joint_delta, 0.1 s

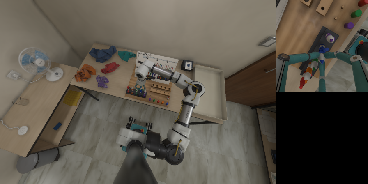R joints 106 13 -95 91 -80 87 76, 471 96 149, 0 0 -100, -100 -4 0, 10, tips 0 -13 198, 8 6 198, -10 6 198. Torso joints 280. Base. Camera 116 13 998, 34 11 -93, 29 -96 0

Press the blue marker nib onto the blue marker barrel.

R497502498507497497505490t500517494i482486491m519487491 B500500500
